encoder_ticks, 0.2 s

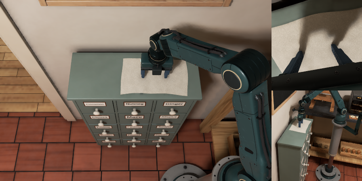R joints 10 33 98 0 49 35, 472 -86 953, 1 0 -100, -71 -70 0, 78. Camera 206 302 1792, 29 -31 -91, -71 -70 1
2164,2418,3164,2052,2605,2448,78

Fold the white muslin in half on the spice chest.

2160,2410,3172,2051,2607,2452,79
